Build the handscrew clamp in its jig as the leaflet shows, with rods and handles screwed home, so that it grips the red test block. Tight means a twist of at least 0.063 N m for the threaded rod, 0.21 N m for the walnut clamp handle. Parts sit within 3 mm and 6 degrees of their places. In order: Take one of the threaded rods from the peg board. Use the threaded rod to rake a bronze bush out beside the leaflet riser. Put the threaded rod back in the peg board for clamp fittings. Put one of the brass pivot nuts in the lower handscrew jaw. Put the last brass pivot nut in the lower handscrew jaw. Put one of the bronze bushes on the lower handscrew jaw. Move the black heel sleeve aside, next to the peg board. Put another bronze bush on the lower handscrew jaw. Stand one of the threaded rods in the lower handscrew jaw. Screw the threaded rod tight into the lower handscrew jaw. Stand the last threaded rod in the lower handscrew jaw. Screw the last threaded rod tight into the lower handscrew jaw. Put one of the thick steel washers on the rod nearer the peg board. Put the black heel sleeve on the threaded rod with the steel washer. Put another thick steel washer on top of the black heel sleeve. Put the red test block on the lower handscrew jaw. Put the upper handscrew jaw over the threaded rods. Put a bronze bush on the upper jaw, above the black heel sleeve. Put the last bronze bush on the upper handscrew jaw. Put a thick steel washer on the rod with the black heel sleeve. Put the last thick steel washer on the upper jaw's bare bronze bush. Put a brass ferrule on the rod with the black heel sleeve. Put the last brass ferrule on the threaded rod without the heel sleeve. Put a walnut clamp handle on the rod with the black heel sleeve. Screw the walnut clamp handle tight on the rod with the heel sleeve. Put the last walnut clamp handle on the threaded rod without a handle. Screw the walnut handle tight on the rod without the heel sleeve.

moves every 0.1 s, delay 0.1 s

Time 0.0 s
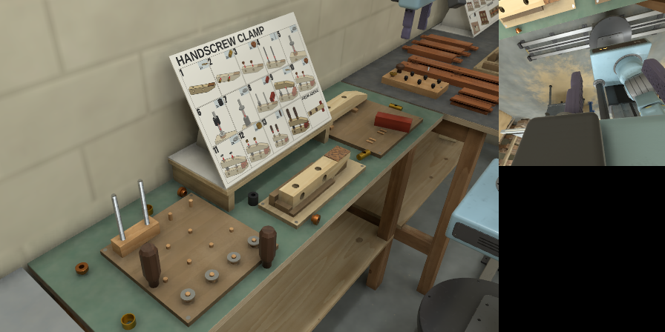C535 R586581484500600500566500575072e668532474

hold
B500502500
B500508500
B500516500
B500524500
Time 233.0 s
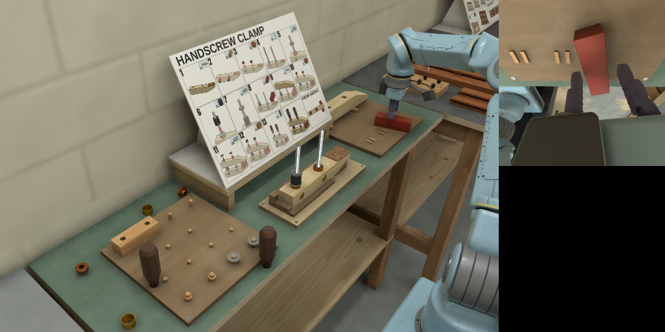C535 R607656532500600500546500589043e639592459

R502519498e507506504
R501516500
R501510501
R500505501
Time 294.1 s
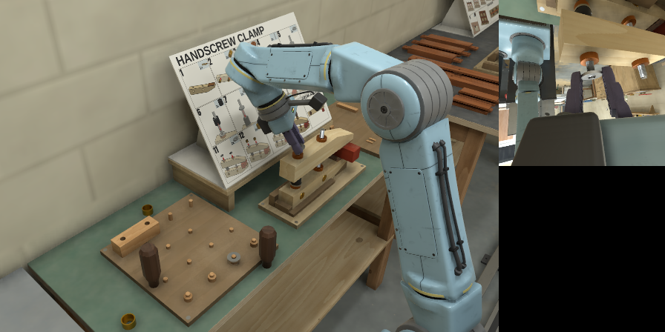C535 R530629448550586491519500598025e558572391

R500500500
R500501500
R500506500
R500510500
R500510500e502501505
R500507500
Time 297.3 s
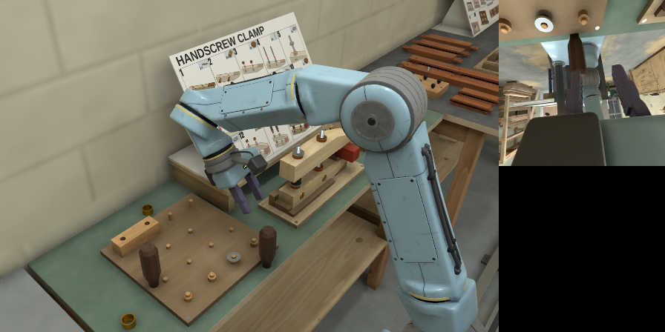C535 R502642411543586473554500584037e549573386

R482533478500510500500
R488530484500507500500
R494517493
R499505499501501501500
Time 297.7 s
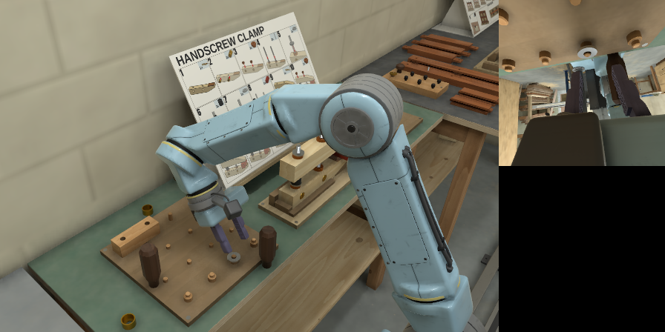C535 R494657401538586467565500576037e542576387

R500500500
R500500500500500500500
hold
R500501501
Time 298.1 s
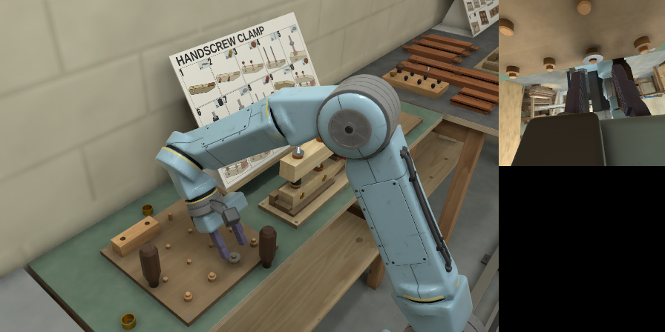C535 R494658400538587467566500575037e542576387

R501507500
R501513500
R501512500
R501509500
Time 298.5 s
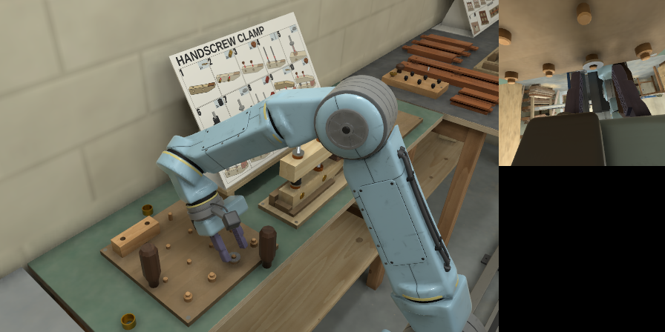C535 R494661400538587467566500575037e541577388

R501504501
R501502501
hold
hold
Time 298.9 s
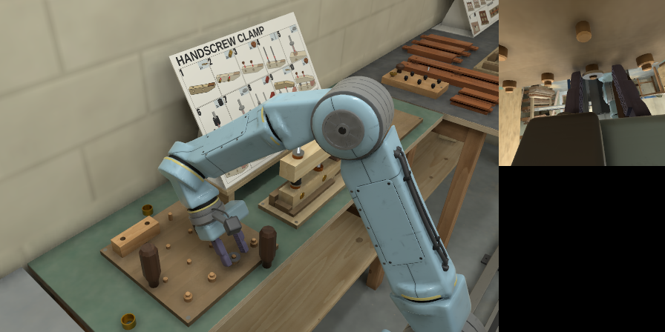C535 R494663401538587467566500575037e540578389

R500500500500500500463
hold
hold
hold
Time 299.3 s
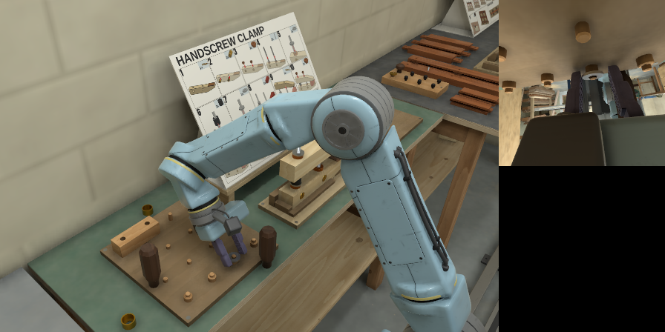C535 R494663401538587467566500575027e540578389

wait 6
R499500500
hold
hold
R501486502
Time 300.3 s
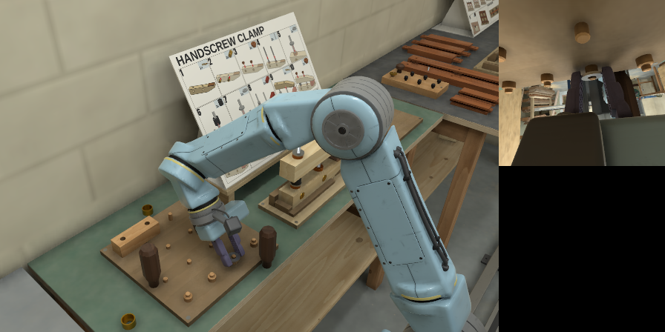C535 R494663401538586467566500575025e540578389

R504472506500498500500
R512466517500495501500
R518468528500493500500
R521467532500493499500
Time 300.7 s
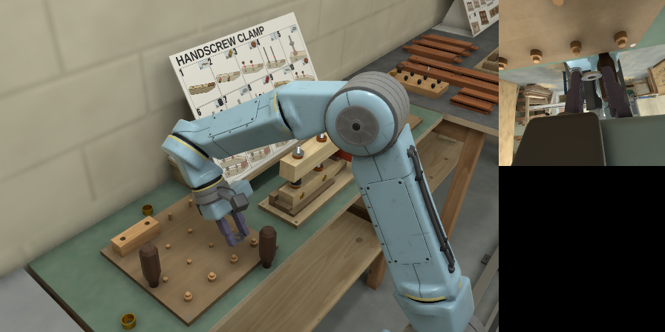C535 R498652406539587469562500578025e544575387

R521466532500492499500
R522466532500492500500
R522467532500492500500
R522468532500492500500
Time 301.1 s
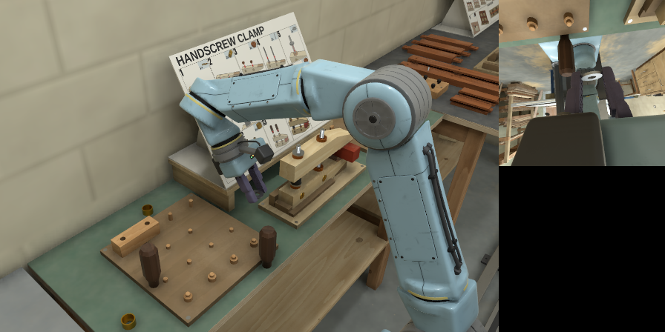C535 R508637420542587474553500585025e551573387

R522469533500492500500
R523474535500492499500
R523480536500492499500
R525486538500492500500
